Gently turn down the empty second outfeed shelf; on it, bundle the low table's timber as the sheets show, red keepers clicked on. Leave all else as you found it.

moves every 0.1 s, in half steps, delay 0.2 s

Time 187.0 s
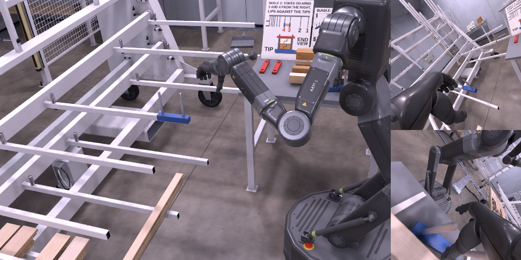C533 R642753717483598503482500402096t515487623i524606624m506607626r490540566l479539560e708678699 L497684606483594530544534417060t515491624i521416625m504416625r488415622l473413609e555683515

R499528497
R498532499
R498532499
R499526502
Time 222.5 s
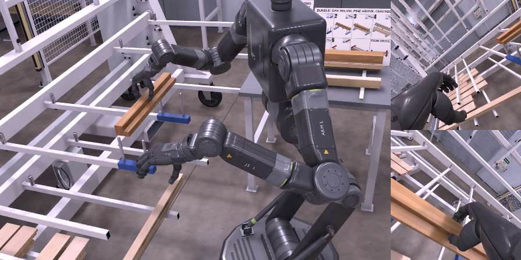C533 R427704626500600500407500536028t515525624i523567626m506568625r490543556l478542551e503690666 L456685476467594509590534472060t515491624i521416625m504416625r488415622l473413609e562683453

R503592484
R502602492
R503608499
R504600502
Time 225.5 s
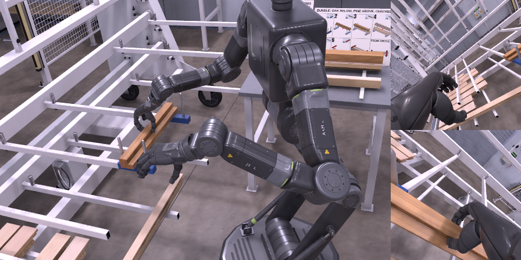C533 R423742626502600497407503537037t514515625i523566625m507567625r490543556l478542551e512697661 L457685476467594509590534472060t515491624i521416625m504416625r488415622l473413609e562683453

Rt502500500i501508500r500498506l501498505
Rm500504500r500499504l501499504
R502498501t501502500l501499506
R502478501t500502500i500501500r500498503
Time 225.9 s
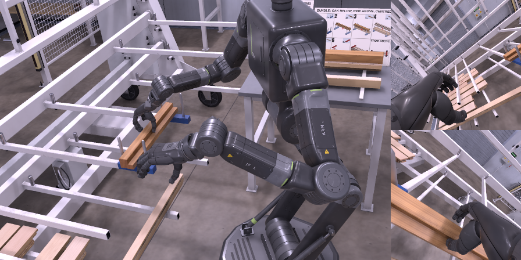C533 R423742626502600497407503537048t515513624i523576625m507576625r490541560l478540554e512697661 L457685476467594509590534472060t515491624i521416625m504416625r488415622l473413609e562683453

R502454501t500502500r500498503l500499503
R497422503r500499503
R494400504l500500501e469476514
R494382504t500501500r500501501e460472515
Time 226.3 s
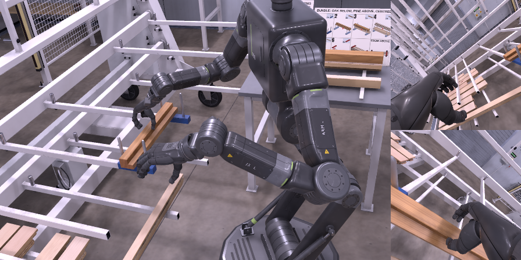C533 R423737626502600497407503537047t515515624i523577625m507577625r490539564l479539559e511696662 L457685476467594509590534472060t515491624i521416625m504416625r488415622l473413609e562683453

R490386511503502499500t500497500i500504500m499504500r500501501e457470511
R469412543503514499500t500492500i500509500m499510500
R447448581502526501500t500489500i500511500m500512500r500500501
R438474610500532500500m500508500
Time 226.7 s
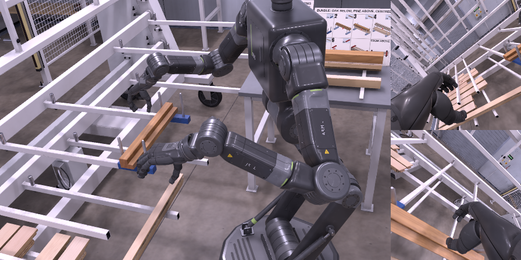C533 R421715628502600498407502538050t515514624i523579625m506579625r491540565l478539559e505692664 L457685476467594509590534472060t515491624i521416625m504416625r488415622l473413609e562683453

R444484622502532501500
R450488627502532501500
R456490629503534503500
R462490630503534503500
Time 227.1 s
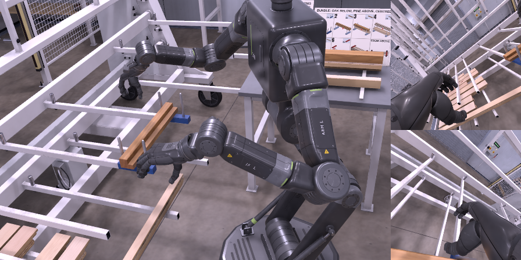C533 R410710649502600499417502556069t515505624i523589625m506589625r491540566l478539559e499686666 L457685476467594509590534472060t515491624i521416625m504416625r488415622l473413609e562683453

R470496627504530502500e485468522
R478498609504526502500e488472521
R486500582502520501500
R494500546
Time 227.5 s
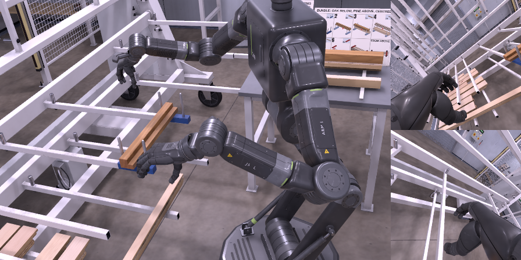C533 R403709674501600500431501573070t515504624i523589625m506589625r491540566l478539559e496681670 L457685476467594509590534472060t515491624i521416625m504416625r488415622l473413609e562683453

R499496522502504501500
hold
hold
hold
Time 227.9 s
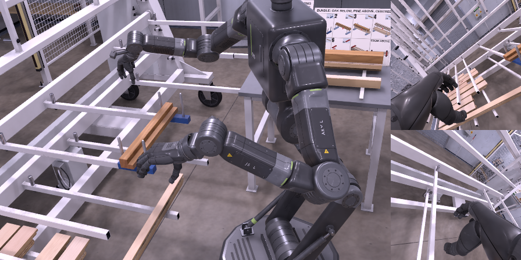C533 R402709683500600500436500577070t515504624i523589625m506589625r491540566l478539559e494678672 L457685477467594509590534472060t515491624i521416625m504416625r488415622l473413609e562683453

hold
hold
hold
R501498498
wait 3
R500498500 B499499498
B496496492
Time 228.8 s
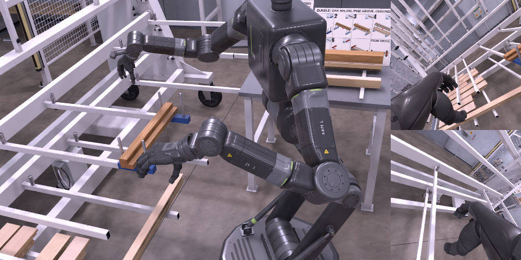C533 R402709683500600501436500577070t515504624i523589625m506589625r491540566l478539559e494678672 L457685477467594509590534472060t515491624i521416625m504416625r488415622l473413609e562683453

B490493482
B484489472
B479485462
B475481454
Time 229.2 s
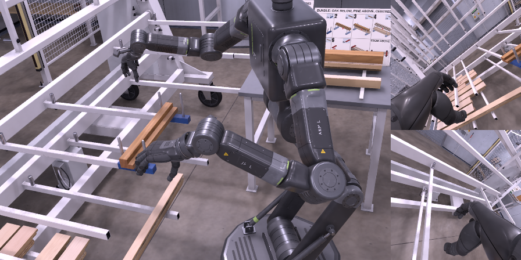C533 R407709690501600501439500579070t515504624i523589625m506589625r491540566l479539559e498678675 L455685482468594510589534469060t515491624i521416625m504416625r488415622l473413609e560683454

B470478445
B466475439
B462473432
B459471426
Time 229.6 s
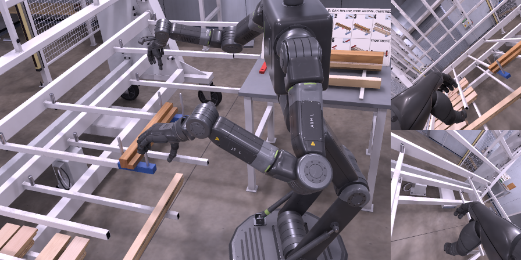C533 R441709723501600501453500588070t515504624i523589625m506589625r491540566l479539559e530678694 L454685510470594515582534455060t515491624i521416625m504416625r488415622l473413609e553683466

B456470422
B454469418
B452469416
B453468416
